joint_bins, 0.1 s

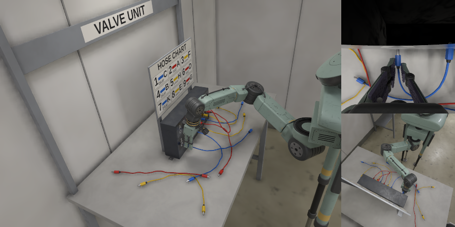R joints 39 108 -78 100 100 -94 65, 744 118 89, 19 -1 -98, -3 -100 0, 14. Torso joints 589. Base. Camera 267 990 934, 46 -70 -54, -87 -48 -11

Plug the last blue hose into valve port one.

127 128 128 126 128 128 127 0 128 128 128 128
